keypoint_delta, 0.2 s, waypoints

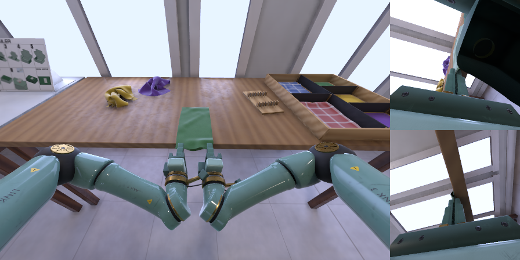R 55 379 323, 0 3 100, -5 100 -3, 3. L -53 380 325, 0 4 100, 5 100 -4, 2. Base. Head 0 42. Camera 383, 0 67 74, 100 0 0

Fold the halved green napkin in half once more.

R500500499500498501500507500 L500500500500499499500508499 B499500500 E501500
